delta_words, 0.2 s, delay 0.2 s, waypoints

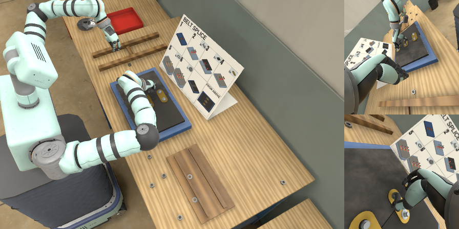R -110 980 768, 0 100 0, 71 1 70, 20, tips 13 17 90, 14 62 92, 5 36 62. L -276 884 965, -1 100 0, -78 -1 63, 0, tips 11 -40 102, 18 -37 104, 3 -41 105. Base. Camera 1887, 0 83 55, 100 0 0

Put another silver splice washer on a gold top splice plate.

R right 4 away 4 tipaway 0 open 1t500500501i500500500m500500500 L right 0 ccw 1t504493497i499504498m501505497 B500501500
